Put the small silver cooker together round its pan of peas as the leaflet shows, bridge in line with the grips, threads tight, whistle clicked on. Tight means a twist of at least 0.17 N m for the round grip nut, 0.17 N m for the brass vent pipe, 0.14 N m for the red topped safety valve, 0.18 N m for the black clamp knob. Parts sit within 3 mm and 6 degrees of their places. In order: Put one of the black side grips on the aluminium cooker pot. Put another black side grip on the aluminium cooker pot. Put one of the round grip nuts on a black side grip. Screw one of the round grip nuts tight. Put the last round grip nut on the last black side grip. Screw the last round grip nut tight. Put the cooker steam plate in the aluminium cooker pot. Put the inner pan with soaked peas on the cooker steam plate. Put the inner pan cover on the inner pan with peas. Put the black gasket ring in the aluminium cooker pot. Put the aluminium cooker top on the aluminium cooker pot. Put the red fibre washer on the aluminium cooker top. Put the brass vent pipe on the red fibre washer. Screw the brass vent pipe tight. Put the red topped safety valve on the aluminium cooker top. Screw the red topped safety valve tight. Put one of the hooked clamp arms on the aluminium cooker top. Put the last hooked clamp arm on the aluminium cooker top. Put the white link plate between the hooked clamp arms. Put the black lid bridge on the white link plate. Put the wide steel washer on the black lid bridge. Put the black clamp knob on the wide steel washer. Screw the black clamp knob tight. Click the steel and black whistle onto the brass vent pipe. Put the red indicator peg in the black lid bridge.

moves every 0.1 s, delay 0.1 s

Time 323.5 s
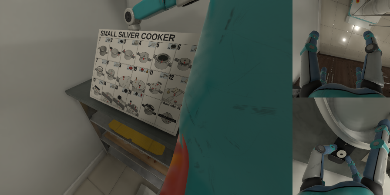C538 R481551409502600501431501428032t500477624i595500610m500523623r405500609e532479360 L412533191500600499586501550126t500573623i573500623m500427623r427500623e404466120 E440538

R501498499500458500500
R501497500500456500500r498500498
R501497500500466500500
R501498499500483500500
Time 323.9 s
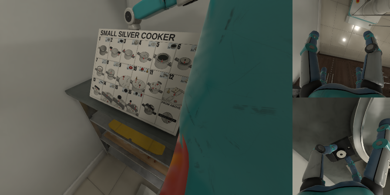C538 R481551409501600501484501401032t500477623i596500608m500523623r406500610e532478360 L412533191500600499586501550126t500573623i573500623m500427623r427500623e404466120 E440538

hold
hold
R500498500
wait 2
Rt500506499m500496500r498500498
